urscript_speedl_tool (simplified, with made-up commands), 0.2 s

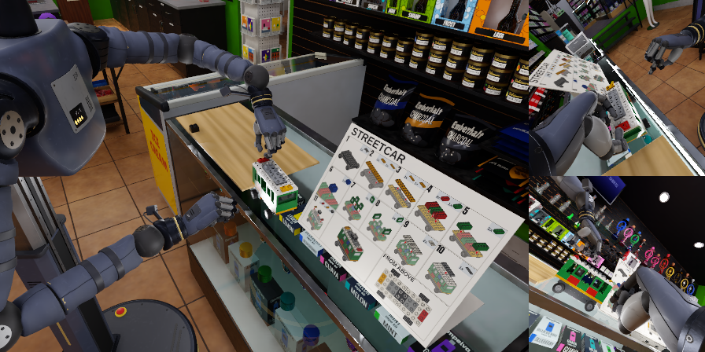R -74 600 696, 77 51 39, 45 -86 23, 0, tips 21 44 80, 18 47 124, 6 43 74, -10 40 66, -22 39 60. L -1 546 879, -6 99 -10, -43 7 90, 12, tips 18 -27 107, 18 -66 108, 6 -43 74, -10 -40 66, -21 -39 59. Base. Camera 674, 0 58 82, 100 0 0

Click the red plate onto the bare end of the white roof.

right: speedl(in_tool([0.042, 0.133, 0.040, 0.00, -0.11, 0.07]), a=5)
right: rq_move(255)
right: set_thumb([0.000, 0.000, 0.000])
right: set_index([0.000, 0.000, 0.000])
right: set_middle([0.000, 0.000, 0.000])
right: set_ring([0.000, 0.000, 0.000])
right: set_little([0.000, 0.000, 0.000])
left: speedl(in_tool([-0.014, 0.049, 0.032, -0.29, -0.42, 0.09]), a=5)
left: rq_move(242)
left: set_thumb([-0.005, -0.025, 0.000])
left: set_index([0.000, 0.024, 0.000])
left: set_middle([0.000, 0.000, 0.000])
left: set_ring([0.000, 0.000, 0.000])
left: set_little([0.000, 0.000, 0.000])
set_base([0.000, 0.000, 0.00])
